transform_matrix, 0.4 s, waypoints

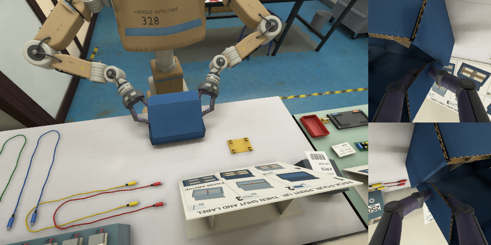R 458 -164 91, 79 40 -46, -27 91 32, 0, tips 0 -6 144, 0 10 147. L 480 50 89, 70 -56 -45, 46 83 -31, 0, tips 0 5 144, 0 -8 147. Base. Camera 866 -139 659, -53 16 -83, 28 96 1
right matrix: -0.541 -0.274 0.795 0.458 0.126 0.908 0.399 -0.164 -0.831 0.316 -0.457 0.091; gripper: 0.000; thumb: 0.000 -0.006 0.144; index: 0.000 0.010 0.147
left matrix: -0.550 0.457 0.699 0.480 -0.014 0.832 -0.555 0.050 -0.835 -0.315 -0.451 0.089; gripper: 0.000; thumb: 0.000 0.005 0.144; index: 0.000 -0.008 0.147
base: 0.000 0.000 0.000

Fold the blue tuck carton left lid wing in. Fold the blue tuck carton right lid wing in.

right matrix: -0.543 -0.275 0.793 0.458 0.126 0.908 0.401 -0.164 -0.830 0.317 -0.458 0.090; gripper: 0.044; thumb: 0.000 -0.035 0.145; index: 0.000 0.034 0.146
left matrix: -0.551 0.463 0.694 0.480 -0.006 0.829 -0.559 0.049 -0.834 -0.312 -0.454 0.086; thumb: 0.000 -0.006 0.139; index: 0.000 0.017 0.133
